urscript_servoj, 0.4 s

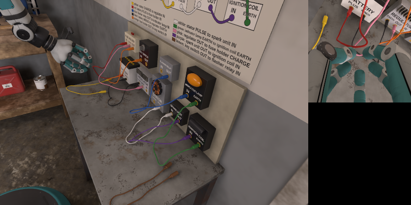R joints -20 29 133 54 -36 89, 578 58 162, 70 -26 -67, -53 -82 -23, 28, tips 0 -22 146, 20 -7 147, 13 18 147, -13 18 147, -21 -7 147. Torso joints 750. Base. Camera 216 -711 553, 59 55 -59, 71 -70 5
servoj([-0.3425, 0.5124, 2.3287, 0.9492, -0.6323, 1.5589])
rq_move(209)
set_thumb([0.000, -0.022, 0.146])
set_index([0.020, -0.007, 0.147])
set_middle([0.013, 0.018, 0.147])
set_ring([-0.013, 0.018, 0.147])
set_little([-0.021, -0.007, 0.147])
set_torso([0.750])
set_base([0.000, 0.000, 0.0000])

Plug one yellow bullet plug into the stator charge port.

servoj([-0.3517, 0.6772, 2.2565, 0.9423, -0.6445, 1.6504])
set_thumb([0.000, -0.023, 0.147])
set_middle([0.013, 0.019, 0.146])
set_base([0.000, 0.000, 0.0001])
